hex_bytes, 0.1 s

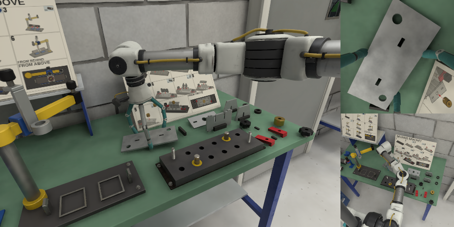R -97 385 588, 11 99 4, -11 -3 99, 111, tips 0 -69 199, 52 28 199, -51 29 199. Base. Camera 1225, -3 46 89, 100 6 0

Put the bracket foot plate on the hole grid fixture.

7DD80680080B81978A72A800800800800800800800800800800800800
